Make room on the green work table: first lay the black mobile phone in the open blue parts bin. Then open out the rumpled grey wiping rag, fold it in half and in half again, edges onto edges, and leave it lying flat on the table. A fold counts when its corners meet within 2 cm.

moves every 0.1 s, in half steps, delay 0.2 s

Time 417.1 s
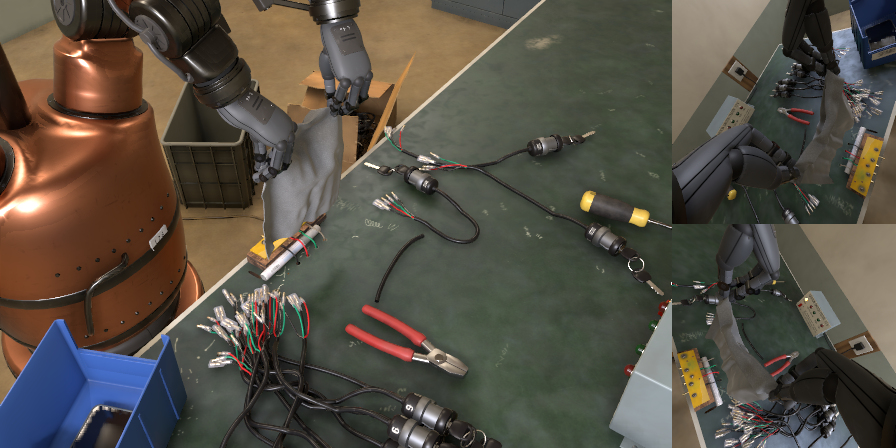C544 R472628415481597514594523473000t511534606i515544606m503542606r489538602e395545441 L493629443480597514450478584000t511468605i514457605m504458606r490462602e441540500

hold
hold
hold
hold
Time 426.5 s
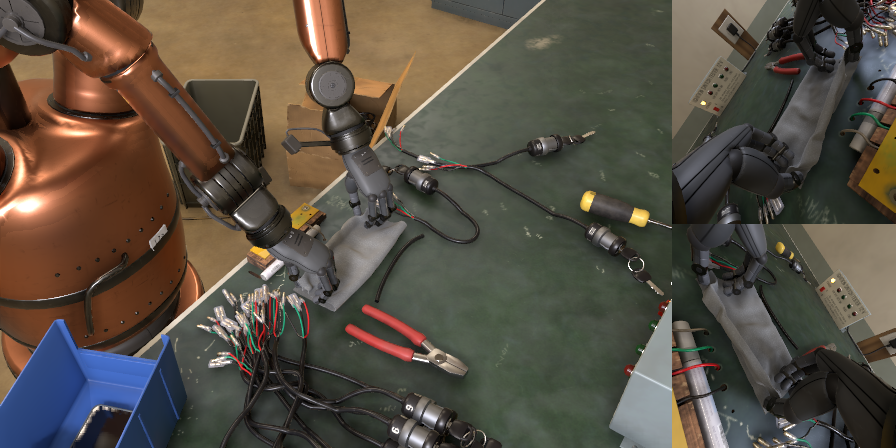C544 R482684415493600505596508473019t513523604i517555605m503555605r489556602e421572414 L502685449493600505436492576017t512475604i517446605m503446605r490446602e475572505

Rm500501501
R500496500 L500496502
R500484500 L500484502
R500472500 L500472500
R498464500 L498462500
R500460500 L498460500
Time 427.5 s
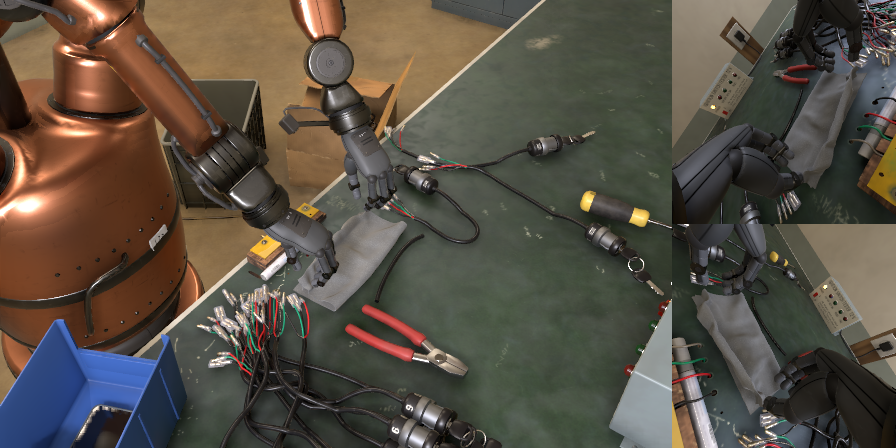C544 R482674415493600505596508473020t513523604i517555605m503556606r489556602e416564420 L502674449493600505436492576017t512475604i517446605m503446605r490446602e469563504

hold
hold
R497490495498498500500 L497498495498508500500t500507500i500493500m500494500r500493500
R494482490499494498500 L496496491498518500500
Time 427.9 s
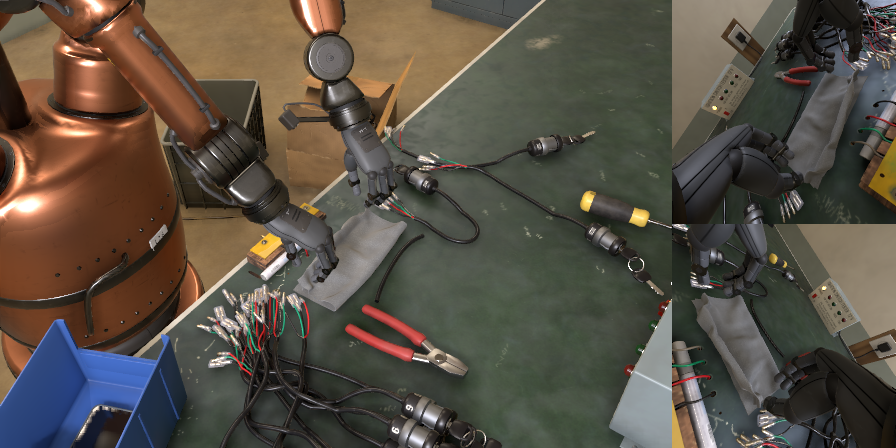C544 R482673415493600505596508473020t513523604i517555605m503556606r489556602e416564421 L502674449493600505436491576017t512475604i517446605m503446605r490446602e468563504

R493474488499490498500 L494496488498524500500
R491470484499488496500 L493494486496528499500
R490464481497486495500 L493494486496532499500
R488460479497486495500 L493494486498534500500
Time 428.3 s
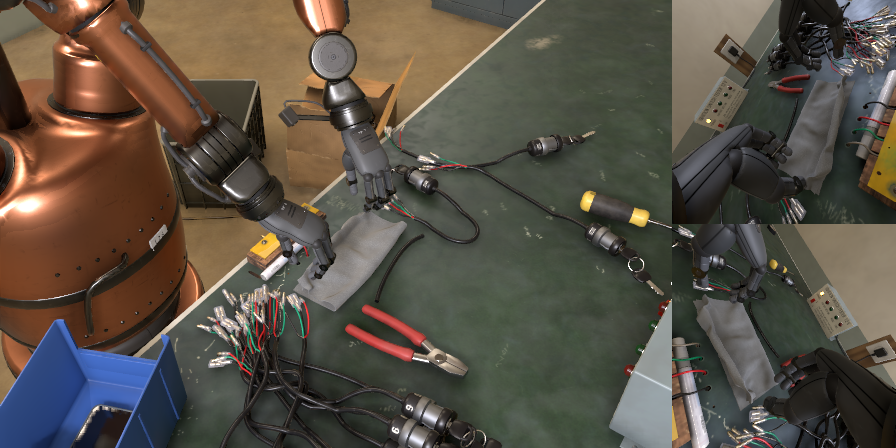C544 R480668413495600503598506480020t513523604i517555605m503556606r489556602e413560416 L501673446494600504450493586030t512482604i517439605m503440606r490439602e469564507

R487458476497484495500 L493494486498534500500
R485460474497484495500 L493494484496532499500
R486464472499484496500 L493496484496532499500
R486470472499482496500 L493496486496532499500
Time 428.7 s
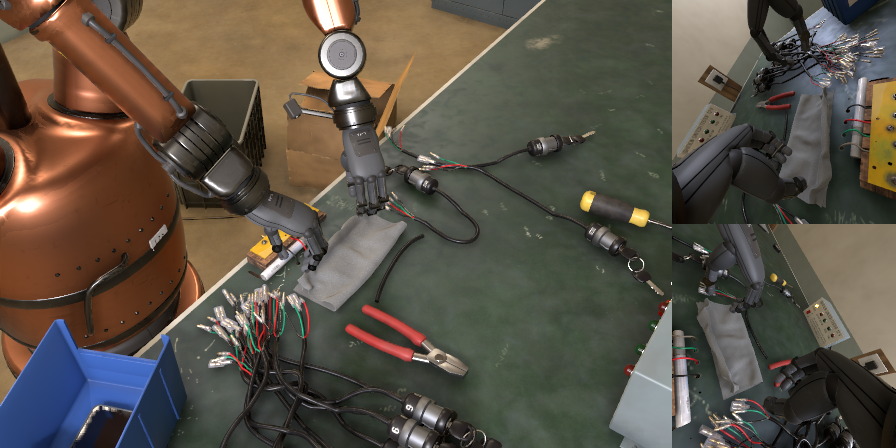C544 R478660408498600500600502491020t513523604i517555605m503556606r489556602e405555407 L500672443496600504472495596030t512482604i517439605m503440606r490439602e471567509

R486474470499482498500 L493494486496532499500
R486478470500484500500 L493494484498532500500
R486480470502484500500 L493494486498534500500
R486482470502482500500 L493494484496534499500
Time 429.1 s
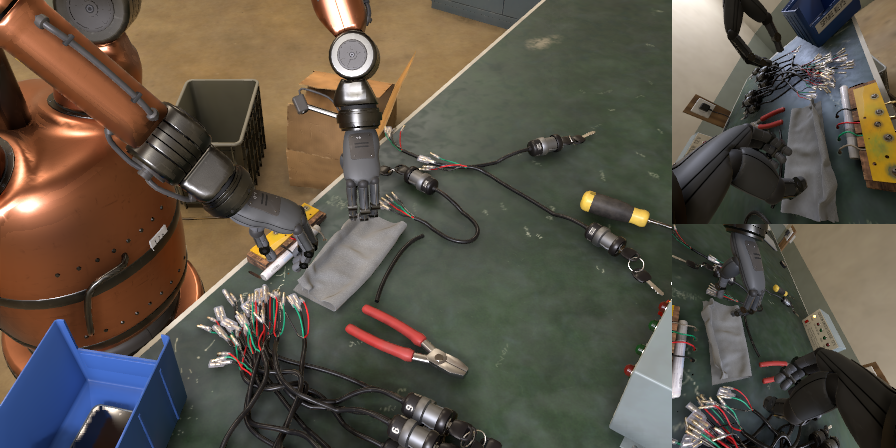C544 R475654401500600499600500504020t513523604i517555605m503556606r489556602e398553398 L499671440497600502497498600030t512482604i517439605m503440606r490439602e473570510

R487482468500482500500 L493494484496532499500
R485484468500482500500 L491496486498532500500
R484486470500484500500 L493494486498532500500
R486486470500486500500 L493494484496532499500
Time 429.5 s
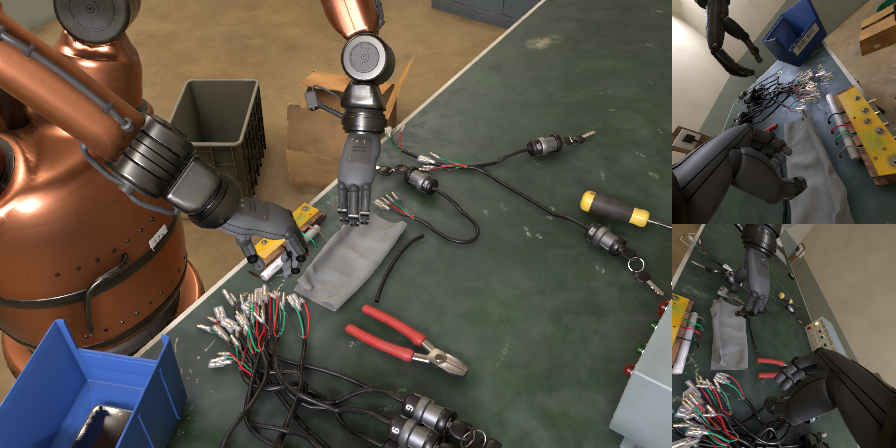C544 R472650394500600500598500519020t513523604i517555605m503556606r489556602e392553390 L497670436498600501525500597030t512482604i517439605m503440606r490439602e475574509

R489488475500488500500 L493494486496532499500
R490490479500488500500 L493496486498530500500
R491492484500492500500 L494496488498524500500
R494494488500494500500 L496496491498518500500
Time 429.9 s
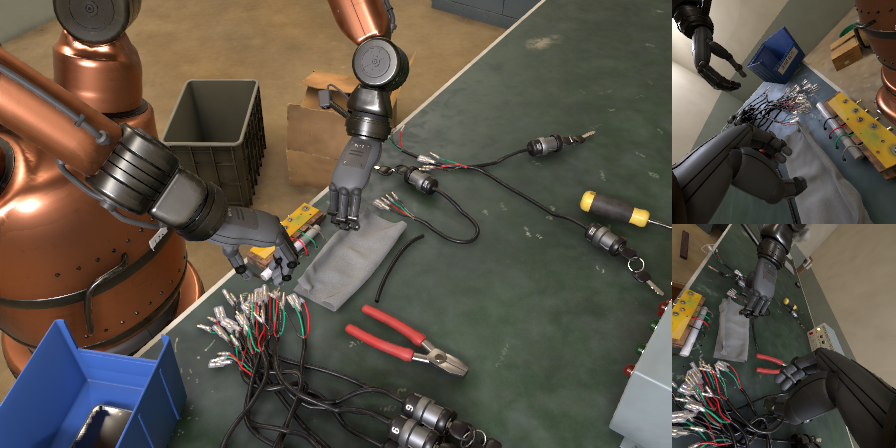C544 R470648389500600499596500527020t513523604i517555605m503556606r489556602e388554385 L496669434499600499544502590030t512482604i517439605m503440606r490439602e477577507

R497496495 L499498496500510500500
hold
L500498502500500500500
R500500500 L500498502
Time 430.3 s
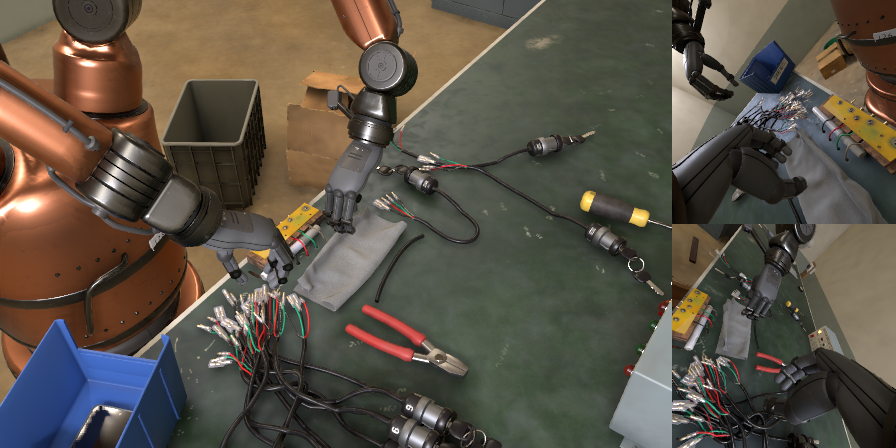C544 R469647388500600499596500530020t513523604i517555605m503556606r489556602e387554384 L495668432499600498552502586030t512482604i517439605m503440606r490439602e478579505

L498502500
L499524498
L497546495
L497560495500502500500
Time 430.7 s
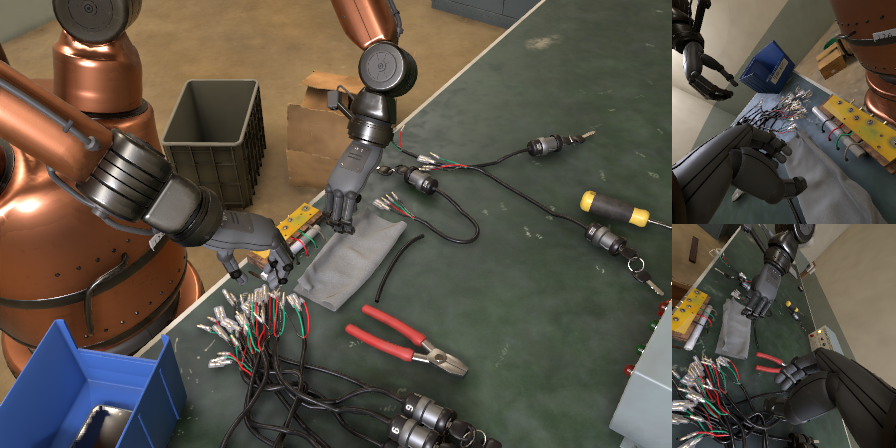C544 R469647387500600499596500529020t513523604i517555605m503556606r489556602e387554384 L495670432499600498551502586030t512482604i517439605m503440606r490439602e478580505

L499562496
L499552498
L499538498
L500524500
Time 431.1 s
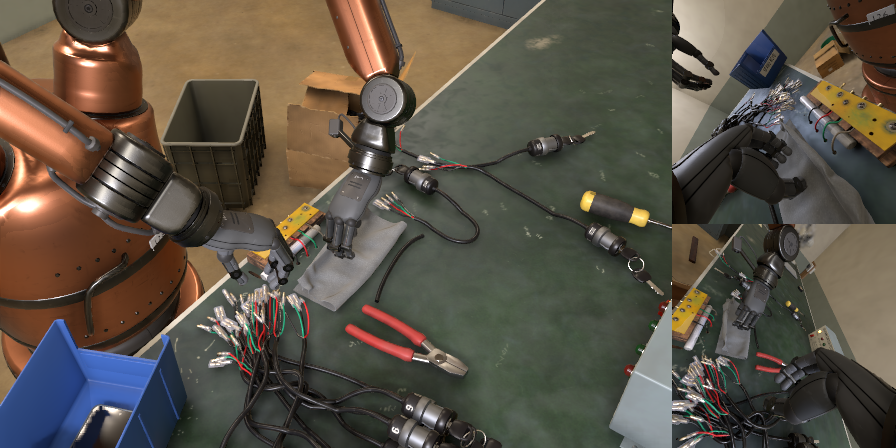C544 R469647388500600499596500529020t513523604i517555605m503556606r489556602e387554384 L495683431499600498552502585030t512482604i517439605m503440606r490439602e482589503

L500512502
L500510502
L500508502
Lm500499500
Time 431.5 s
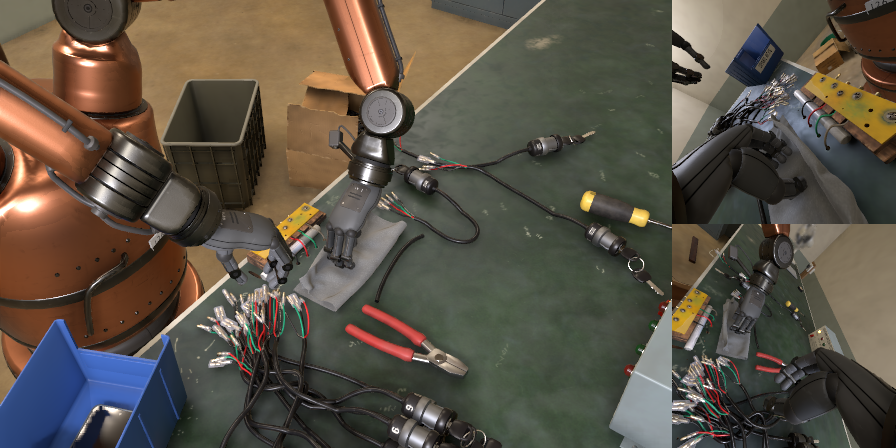C544 R469647388500600499596500529020t513523604i517555605m503556606r489556602e387554384 L495685431499600498552502585030t513482604i517439605m503440605r490439602e483591502

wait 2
Lt500496500i500504500m500505500r500505500
hold
L500506502i500504500r500505500
Lt500496500i500504500m500505500r500505500
Li500504500m500505500r500505500
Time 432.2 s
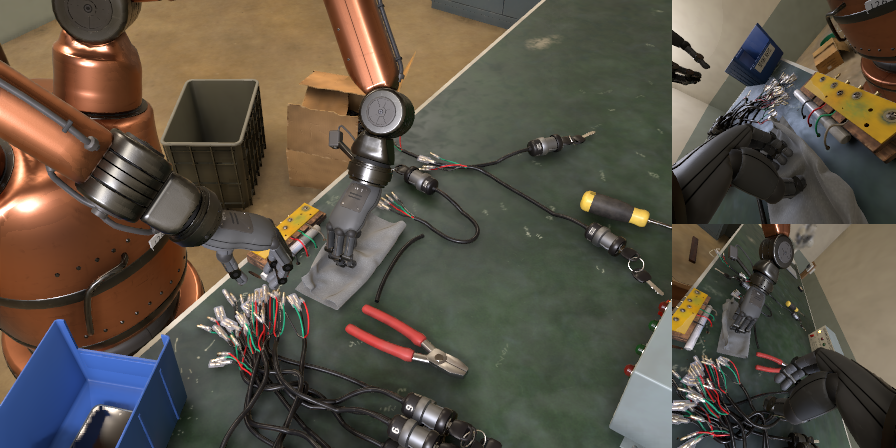C544 R469647388500600499596500529020t513523604i517555605m503556606r489556602e387554384 L495685431499600499552502585024t512480604i517443605m503444605r490443602e482591502

Lt500502500i500504500r500505500
Li500504500m500505500r500505500
Li500504500m500505500r500505500
Li500504500r500505500
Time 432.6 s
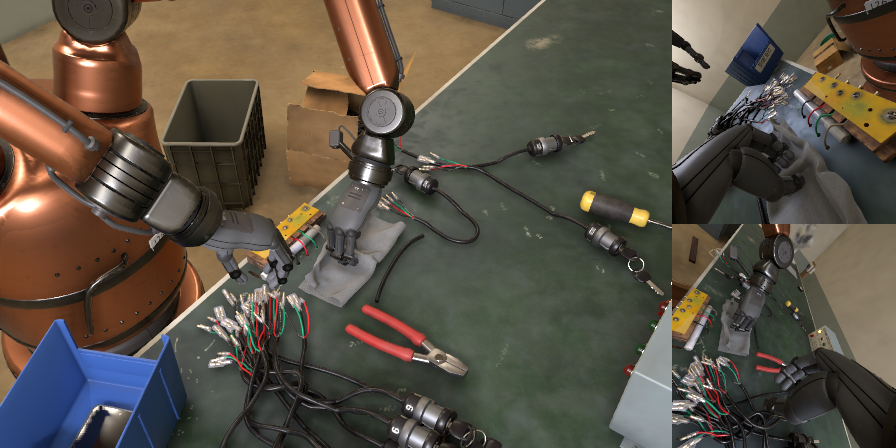C544 R469647388500600499596500529020t513523604i517555605m503556606r489556602e387554384 L495685431499600498552502585018t512479604i517447605m503449605r490449602e482591502

L500506502i500504500m500505500r500506500
Li500504500m500504500r500506500
Li500504500m500504500r500506500
Lt500501501i500504501m500504501r500506500
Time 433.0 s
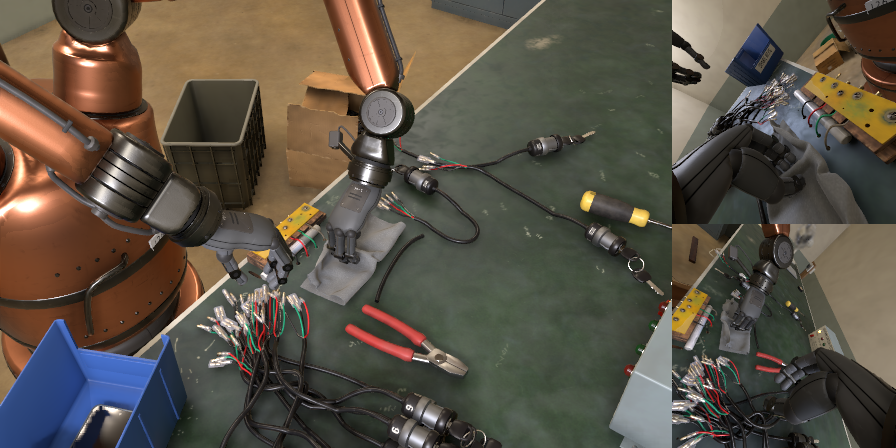C544 R469647388500600499596500529020t513523604i517555605m503556606r489556602e387554384 L495685431499600498552502585014t512480604i517453605m503455605r490456603e483591502

L500508502i500504501m500504501
Li500505499m500505500
L501508504t500497500i500503499m500501500
Lt501490498i500504498m500501499
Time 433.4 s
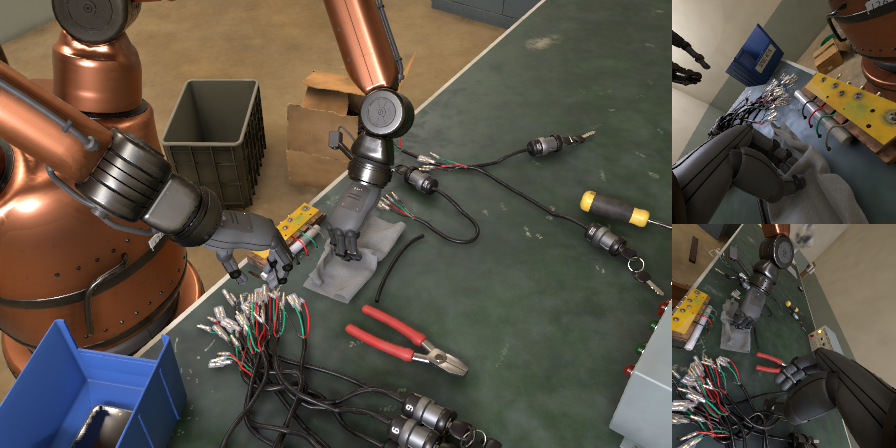C544 R469647388500600499596500529020t513523604i517555605m503556606r489556602e387554384 L495685431499600498552502585008t512480604i517458605m503460605r490461603e483591502

L499506504t501484496i500507497m500502498
Lt502481495i499509497m500504498
hold
Li499508497
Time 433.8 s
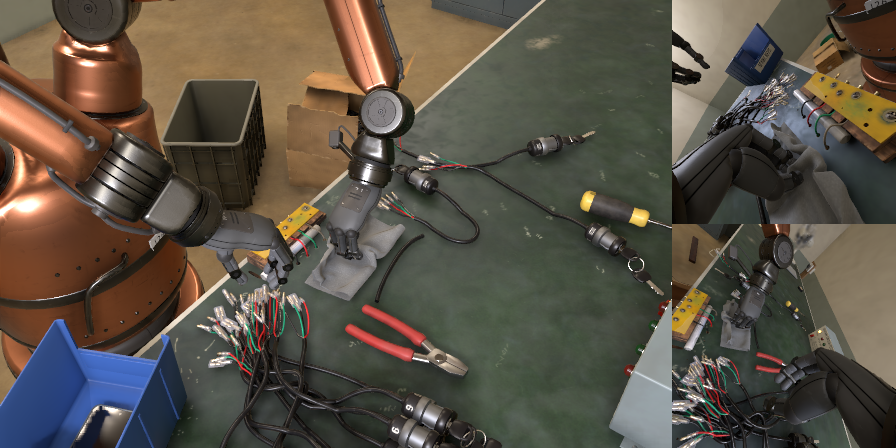C544 R469647388500600499596500529020t513523604i517555605m503556606r489556602e387554384 L495685431499600498552502585000t513474603i518461604m503461604r490462603e482591502

L500506500t502484495i499509496m501504498
Lt502483495m501505498
Li499510495
Lm501505498
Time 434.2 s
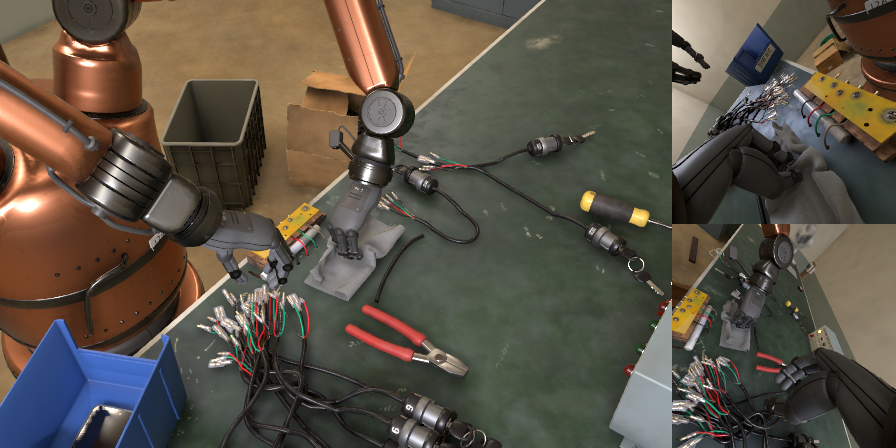C544 R469647388500600499596500529020t513523604i517555605m503556606r489556602e387554384 L495685431499600498552502585000t513473604i515461604m503462604r490462603e483591502

hold
L500494502
L498478501
L498456500t502483494
L500440500
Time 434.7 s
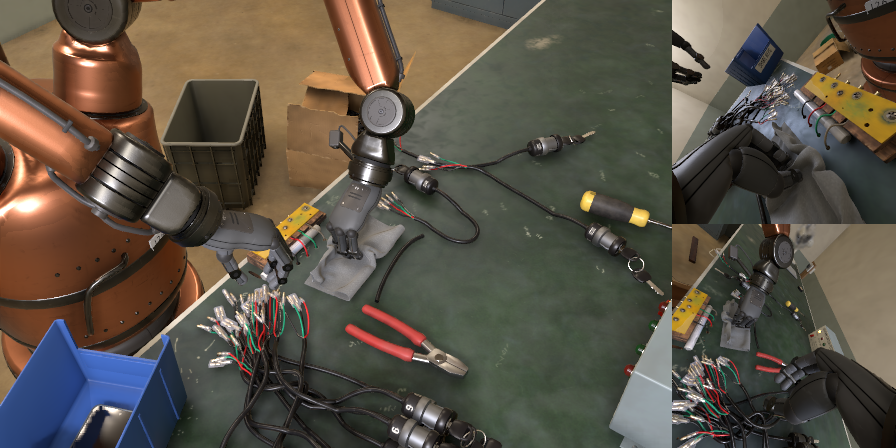C544 R469647387500600499596500529020t513523604i517555605m503556606r489556602e387554384 L495684431499600499552502585000t513473604i515460604m504462605r490462603e482589503

L500430500
L499428498
L494430492493504504500
L489432485485508511500
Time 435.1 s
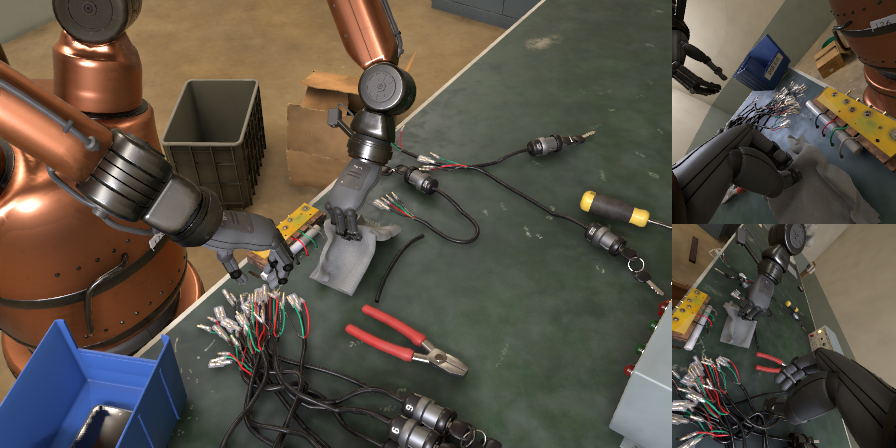C544 R469647388500600499596500529020t513523604i517555605m503556606r489556602e387554384 L495671431499600498552502585000t513473604i515460604m504462605r490462603e478580504

L488442479478512513500
L484452474476514517500
L483470476473510520500
L487484478472506522500
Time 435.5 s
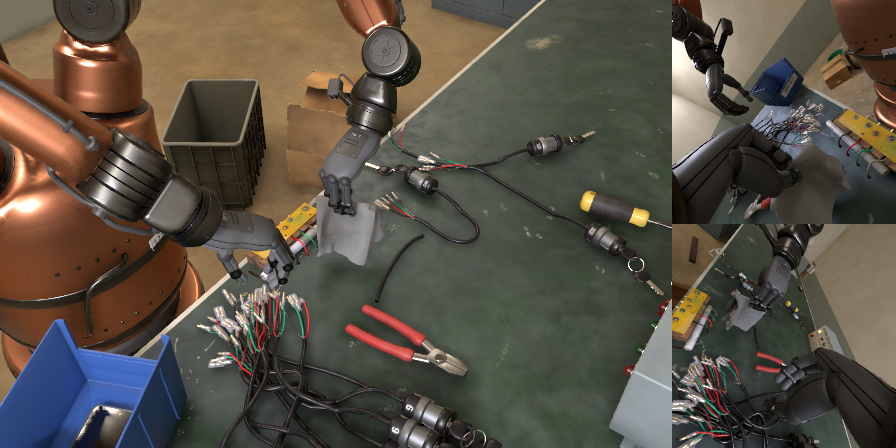C544 R469647388500600499596500529020t513523604i517555605m503556606r489556602e387554384 L492658427491599487557516581000t513473604i515460604m504462605r490462603e478580508

L489494485472502522500
L491498488472500522500
L491502488470500522500
L491504488471500520500
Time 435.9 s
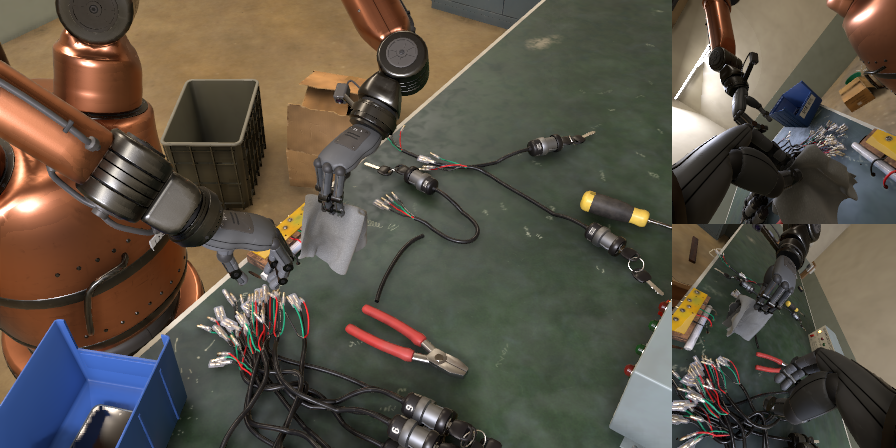C544 R469647388500600499596500529020t513523604i517555605m503556606r489556602e387554384 L489654422475591468556541572000t513473604i515460605m504462605r490462603e481591512

L491506488473500520500
L491506488472500522500
L489508487472500522500
L488510489473500520500
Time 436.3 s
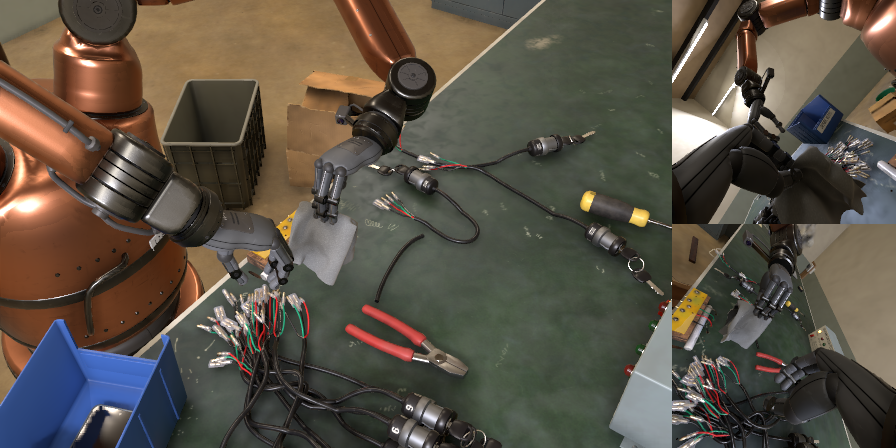C544 R469647388500600499596500529020t513523604i517555605m503556606r489556602e387554384 L487655419462578450548563561000t513473604i515460605m504462605r490462603e483606515

L490508489477500517500
L492504490482500514500
L495502495489500510500
L498502500
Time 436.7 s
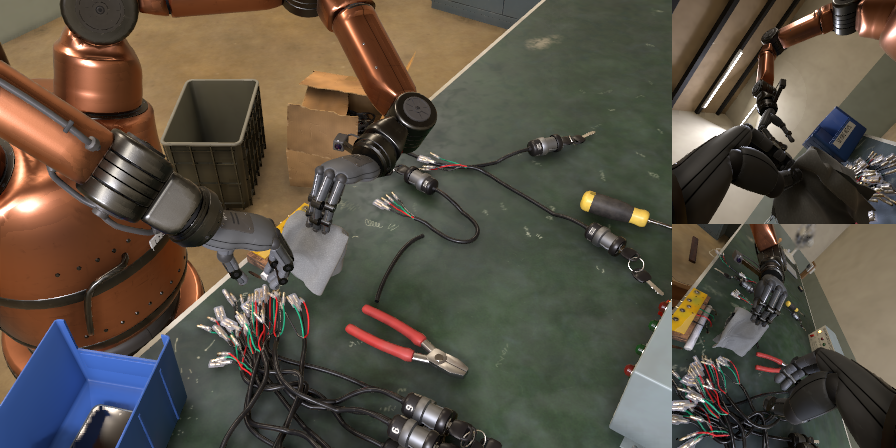C544 R469647388500600499596500529020t513523604i517555605m503556606r489556602e387554384 L484656416452561437537579548000t513473604i515460604m504462605r490462603e483618515

hold
hold
hold
hold
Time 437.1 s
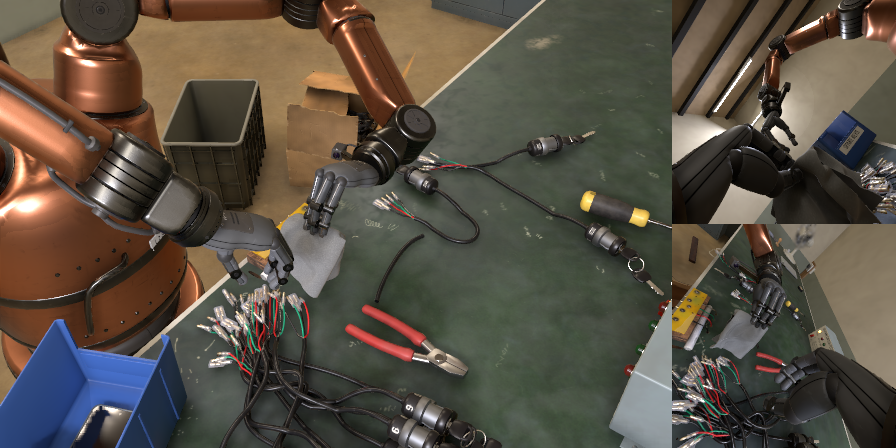C544 R469647388500600499596500529020t513523604i517555605m503556606r489556602e387554384 L484656416450557435535582545000t513473604i515460604m504462605r490462603e483620514

hold
hold
hold
hold
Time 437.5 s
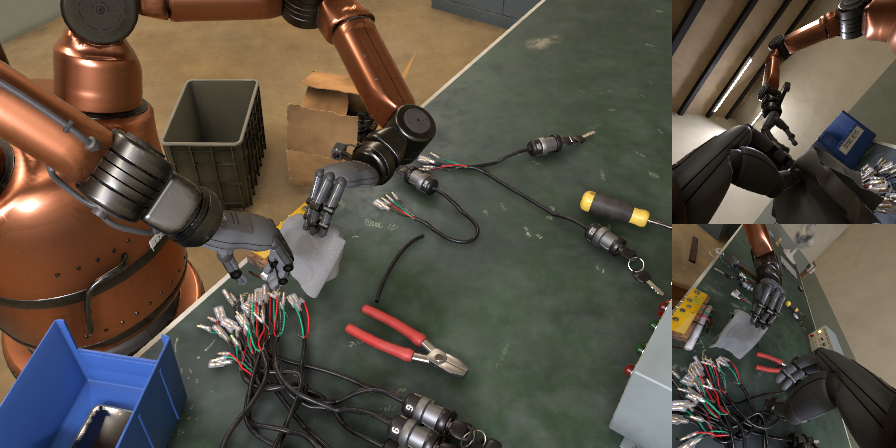C544 R469647388500600499596500529020t513523604i517555605m503556606r489556602e387554384 L484656416450557435535582546000t513473604i515460604m504462605r490462603e483620514

hold
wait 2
L511510515
L522520530
L528524537500500498500
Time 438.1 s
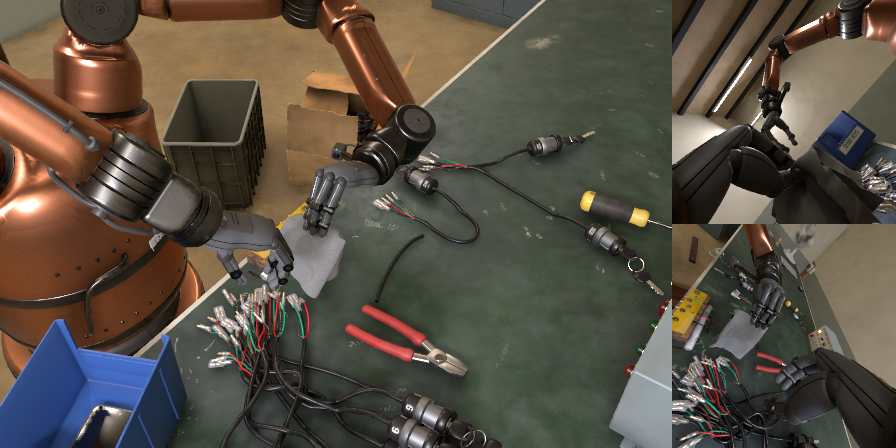C544 R469647387500600499596500529020t513523604i517555605m503556606r489556602e387554384 L485657417450558435535582546000t513473604i515460604m504462605r490462603e483620515

L529522535
L529524535503500497500
L529528535505500497500
L525532535507500496500
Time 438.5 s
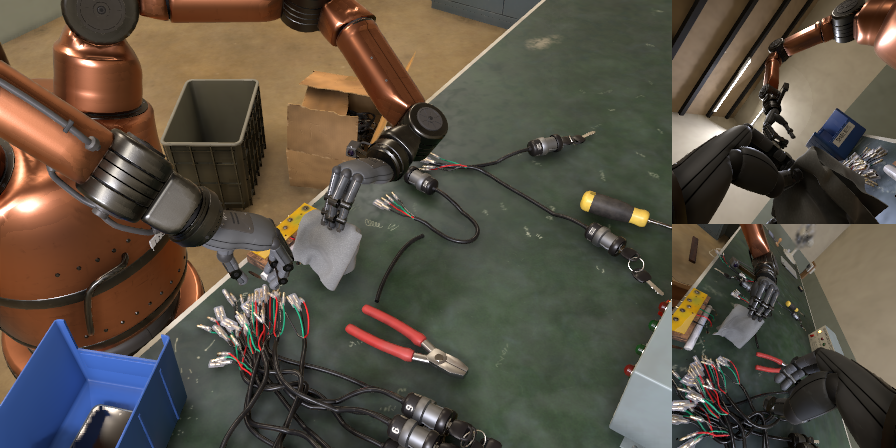C544 R469647387500600499596500529020t513523604i517555605m503556606r489556602e387554384 L491662425451559436536581546000t513473604i515460604m504462605r490462603e482622516

L522534530510500492500
L520536527512500491500
L519540525512500491500
L517540523515500489500
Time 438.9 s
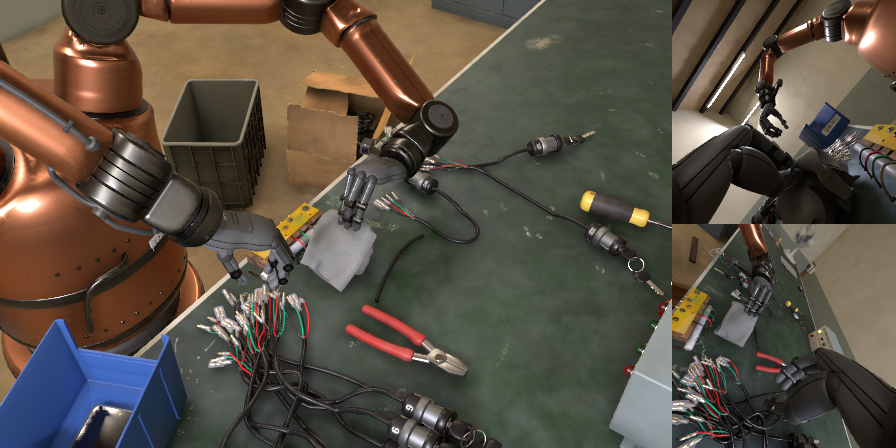C544 R469647388500600499596500529020t513523604i517555605m503556606r489556602e387554384 L496670432454565440540576552000t513473604i515460604m504462605r490462603e482623516

L517540523518500486500
L518538521520500484500
L514532518520500484500
L508518510
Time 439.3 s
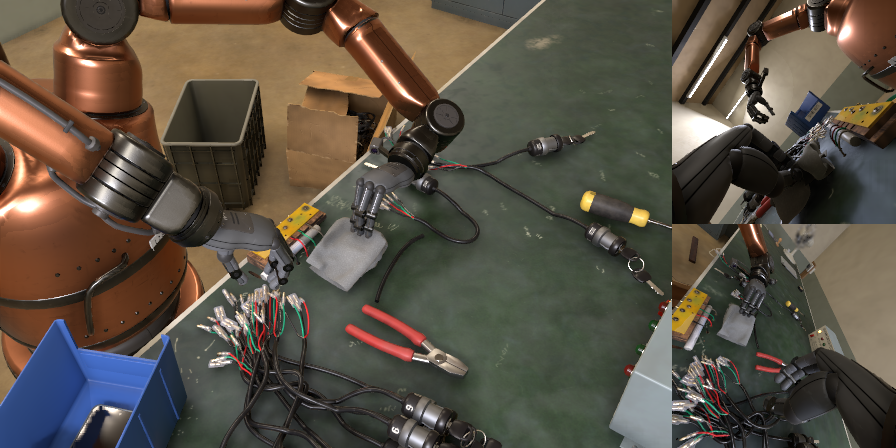C544 R469647388500600499596500529020t513523604i517555605m503556606r489556602e387554384 L500679437461576449547565560000t513473604i515460604m504463605r490462603e483623515

L501506504505500497500
hold
hold
hold
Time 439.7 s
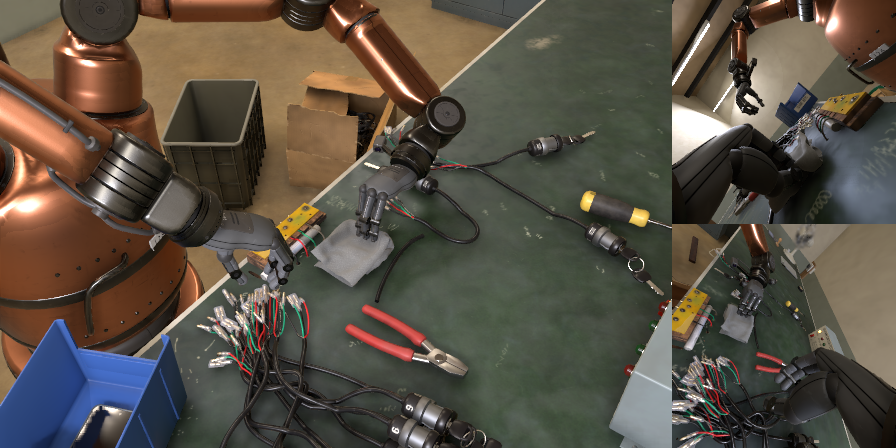C544 R469647388500600499596500529020t513523604i517555605m503556606r489556602e387554384 L501682438464581453549559564000t514473604i515460605m504463605r490462603e483621515

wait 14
Lm500504498
Lt500490497i502504498m500497500r499494500
Lt499500499i503491501m500490500r499487501
Lt499507500i502482501m500480501r500482500
Lt499509501i501483501r500487500
Li500487500m500487500r501493499
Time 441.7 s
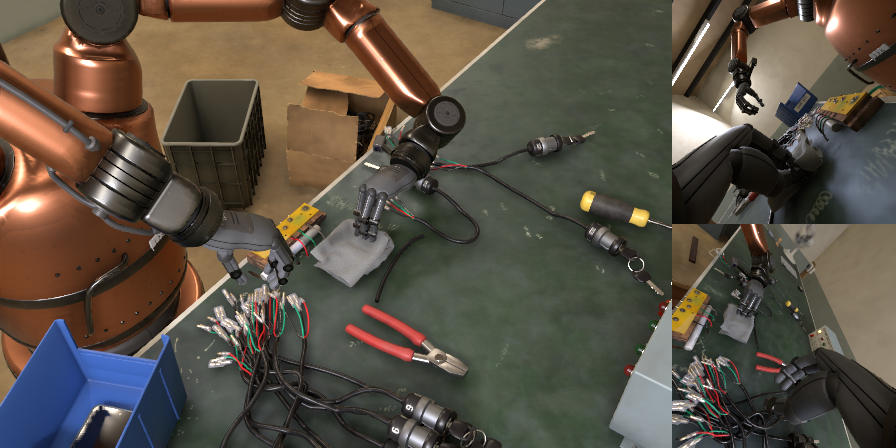C544 R469647388500600499596500529020t513523604i517555605m503556606r489556602e387554384 L501682438464581453549559564006t513473603i517453605m504454605r489451603e483621515

Lt500504501i500495500r500495499
Lt500501500
Lm500499500r500497500
hold
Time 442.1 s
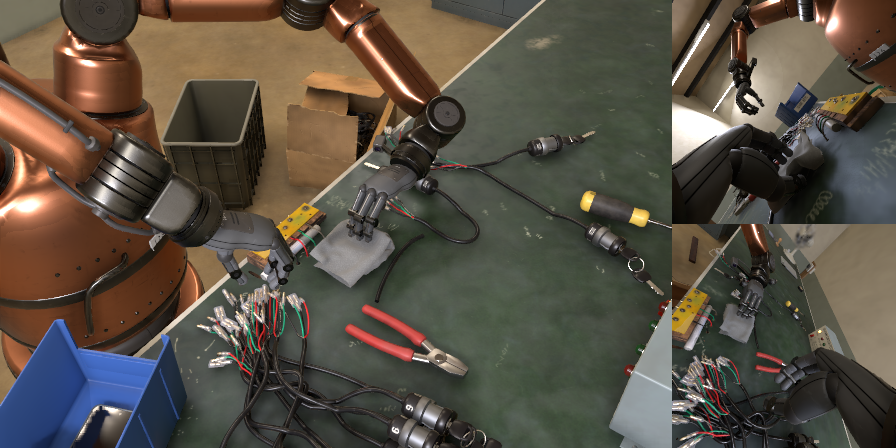C544 R469647388500600499596500529020t513523604i517555605m503556606r489556602e387554384 L501682438464581453549559564027t513481605i518441605m503441605r489442602e483621515

L501496502
L504484507
L509470512
L514460518
L514458520
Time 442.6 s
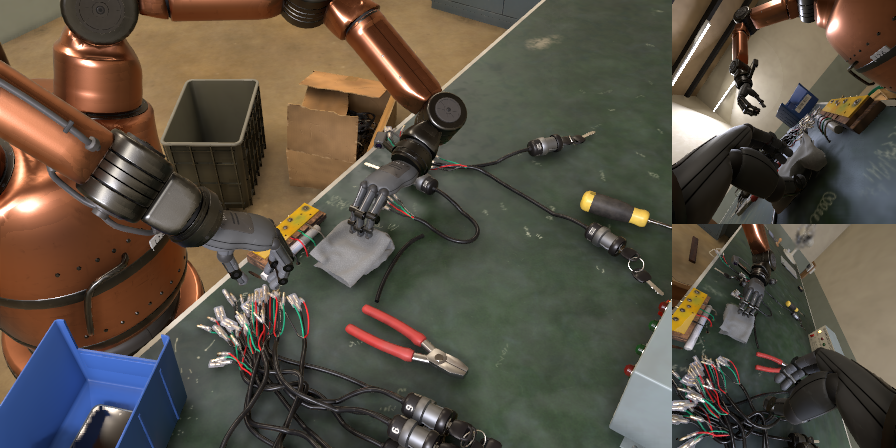C544 R469647388500600499596500529020t513523604i517555605m503556606r489556602e387554384 L503679440464581453549559564026t513480604i518441605m503441605r489441602e483619516

L507474512
L501492504
hold
hold
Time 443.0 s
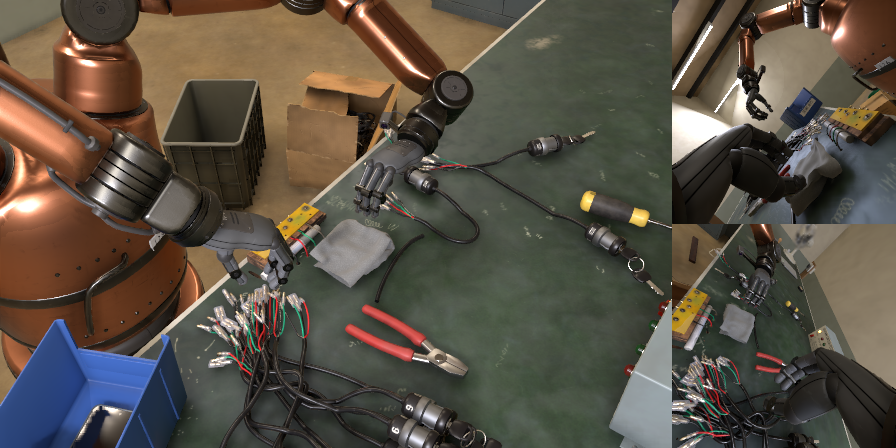C544 R469647387500600499596500529020t513523604i517555605m503556606r489556602e387554384 L504673442464581453549559564026t513480604i518441605m503441605r489441602e483615517

L495496495506500493500t500507500i500493500m500493500r500493500
L490494489513500489500t500519500i500481500m500483501r500483500
L485490484520500484500m500483500r500485501
L484488482523500483500m500487500r500487500
L482488481525500481500
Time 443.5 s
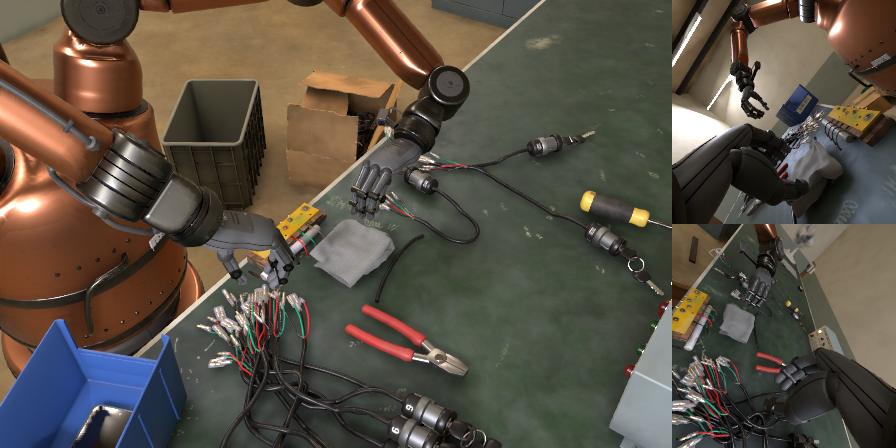C544 R469647388500600499596500529020t513523604i517555605m503556606r489556602e387554384 L503673440470587461553549569054t513494605i518426606m503428606r489428603e483609517

L480488481527500480500m500498500
L482488479527502480500
L482488479525502479500
L482488479523500481500
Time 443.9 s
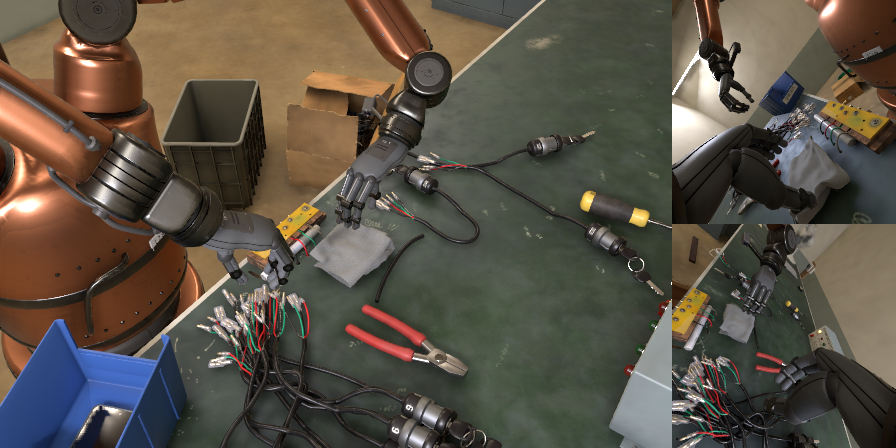C544 R469647388500600499596500529020t513523604i517555605m503556606r489556602e387554384 L499671437483596479559527576064t513499604i518422606m503422605r489422602e482595513

L484490482523500483500
L485492486520500486500
L488494489515500489500
L495496495508500494500
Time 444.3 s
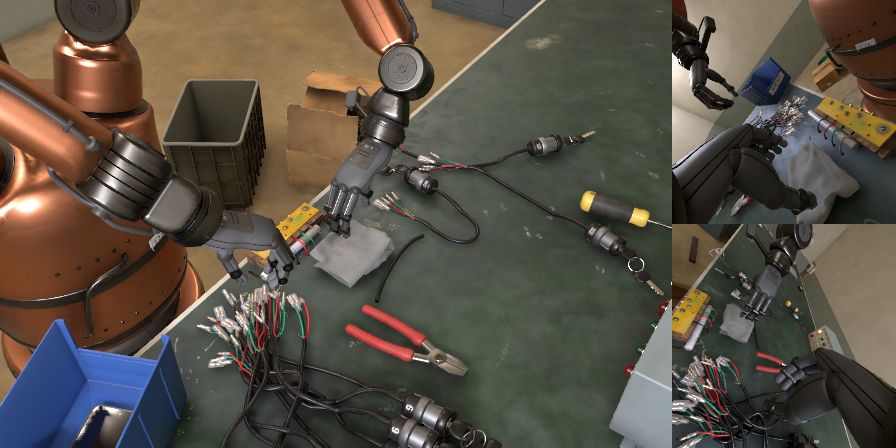C544 R469647387500600499596500529020t513523604i517555605m503556606r489556602e387554384 L496669433496600495561506579064t513499604i518422606m503422605r489422602e480584506

hold
hold
hold
L506504508490500508500t500488500i500511500m500512500r500511500
L514508518477500517500
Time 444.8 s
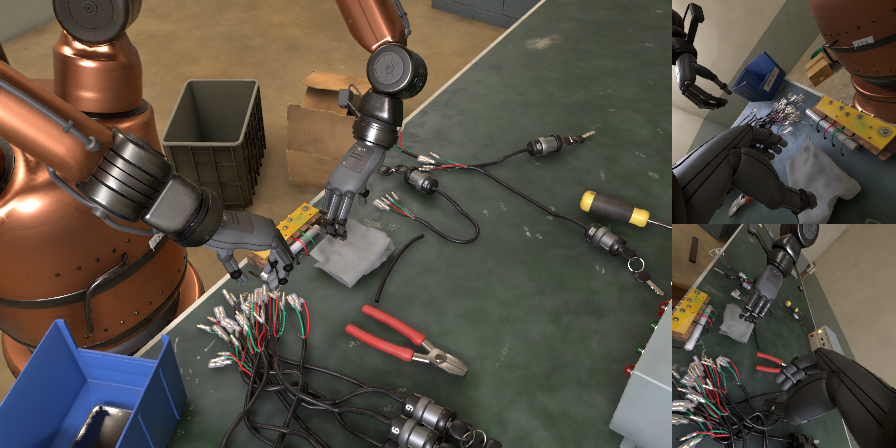C544 R469647388500600499596500529020t513523604i517555605m503556606r489556602e387554384 L496668433499600499561502579064t513499604i518422606m503422605r489422602e479581504

L521512525472500522500t500488500i500511500m500512500r500511500
L521512523472500522500t500490500i500510500r500510500
L518510521473500520500t500497500i500505500m500505500r500505500
L518512521473498520500t500497500i500505500m500505500r500505500
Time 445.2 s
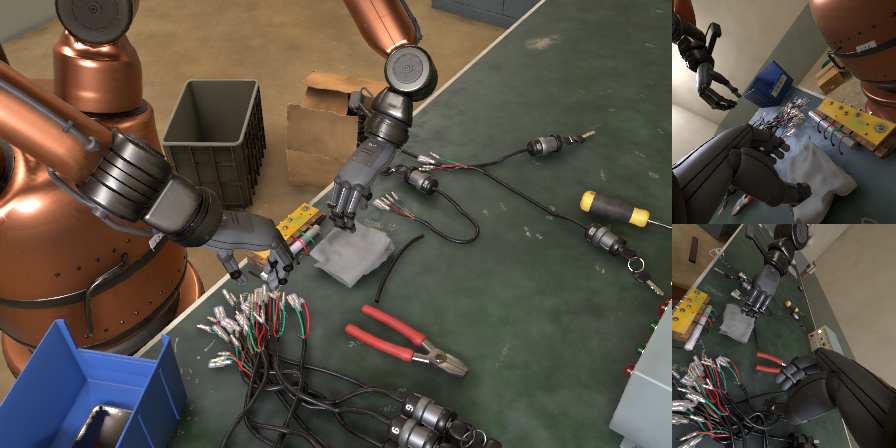C544 R469647388500600499596500529020t513523604i517555605m503556606r489556602e387554384 L499670436487598483560521577041t513487605i518434606m503435605r489433602e482594513

L516514520472498522500t500501500m500501500
L513518515473500520500t500495499i500505499m500501499
L507528506482500514500t500497500i500501500m500501500
L499538498492500508500t500494499i500503499m500503499
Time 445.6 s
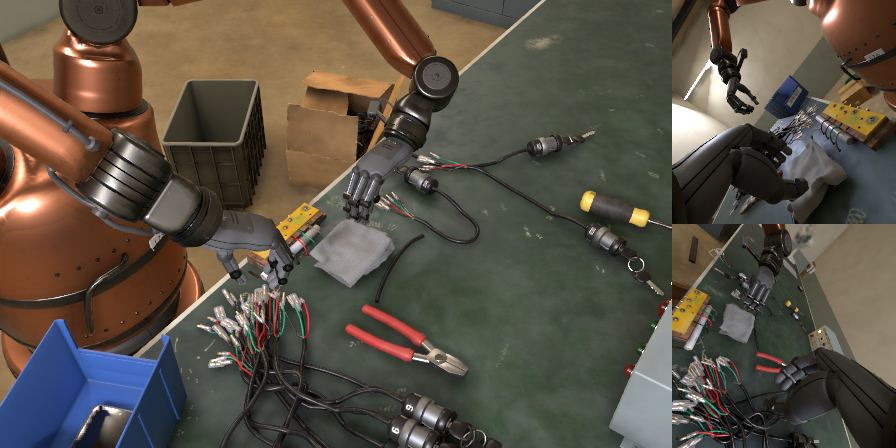C544 R469647388500600499596500529020t513523604i517555605m503556606r489556602e387554384 L502673440472589464554546570033t513484605i518440606m503439605r489439603e483609517

L494540492t500501500i500499500m500499500
L492536492t500501500i500499500m500500501
L495520495m500500501
L499506498m500501500
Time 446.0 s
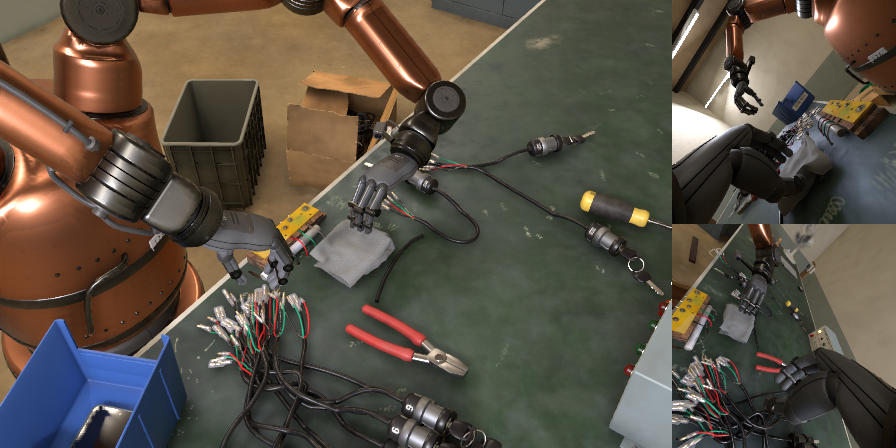C544 R469647388500600499596500529020t513523604i517555605m503556606r489556602e387554384 L502680439467585458551553567027t513480604i517442605m503440605r489439602e483617515

Li500499500
hold
Lt500496500i500505500m500505500r500506500
Li500505500
Lt500496500r500506500
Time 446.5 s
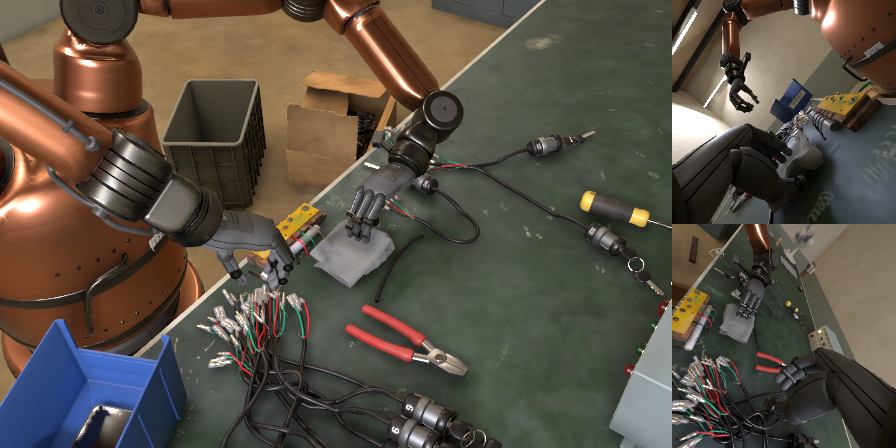C544 R469647388500600499596500529020t513523604i517555605m503556606r489556602e387554384 L501682438467585458552553567029t513482604i518440605m503440605r489439602e483617515

Lt500496500i500505500m500505500r500506500
Li500505500m500505500r500506500
Lt500497500i500505500m500505500r500506500
Lt500496500i500505500m500505500r500506499
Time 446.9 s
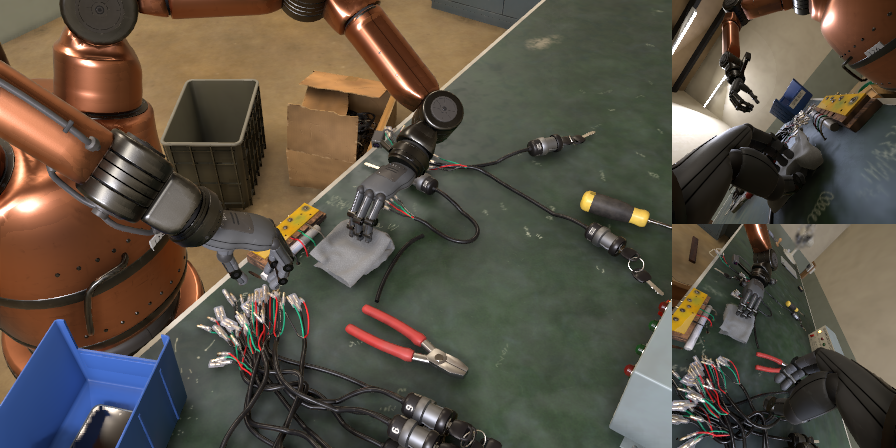C544 R469647388500600499596500529020t513523604i517555605m503556606r489556602e387554384 L501682438467585458552553567018t513477604i518446605m503446605r489447603e483617515

Li500505500m500505500r500506499
Lt500496500i500505500m500505500r500506500
Lt500496500i500506500m500505500r500505500
Lt499496500i500506500m500505500r500505500
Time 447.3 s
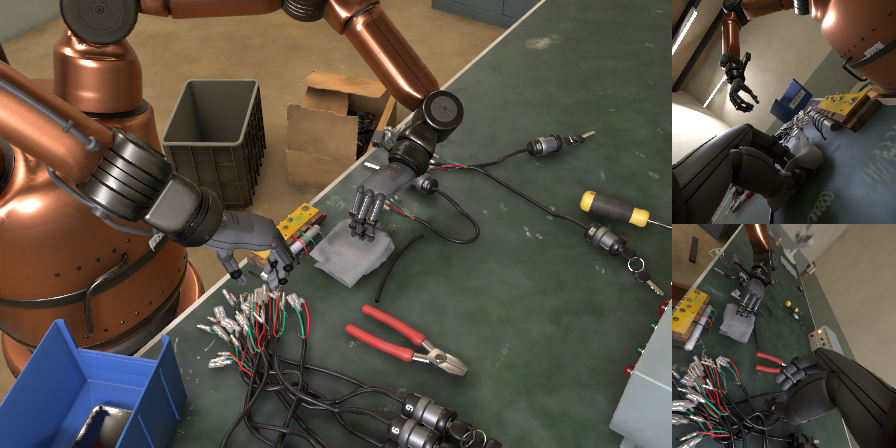C544 R469647388500600499596500529020t513523604i517555605m503556606r489556602e387554384 L501682438467585458552553567008t513473604i518452605m503452605r489454602e483617515

Lt499496500i500506499m500505500r500505500
Lt500495500i500506498m500506500
Lt500494499
Lt500495499m500502499
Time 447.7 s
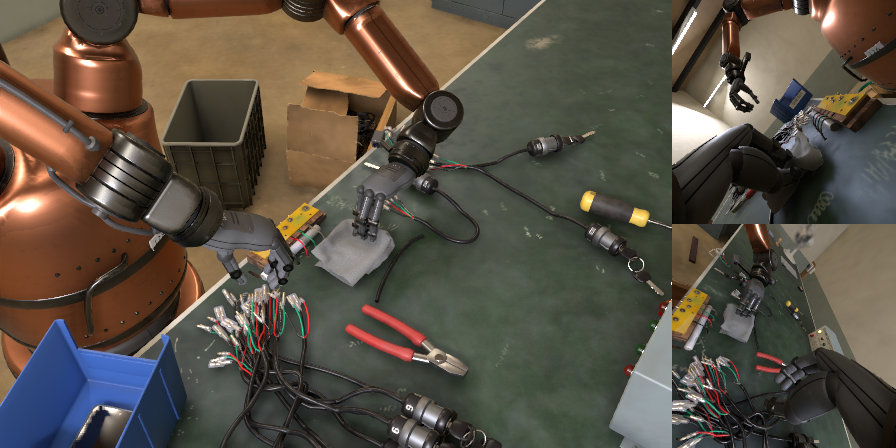C544 R469647388500600499596500529020t513523604i517555605m503556606r489556602e387554384 L501682438467585458552553567001t513471605i518458606m503457606r489460602e483617515

Lt501486496i499507497m500504497
Lt502480493i498511495m501506496
Lt502477492i498512495
Lm501506497
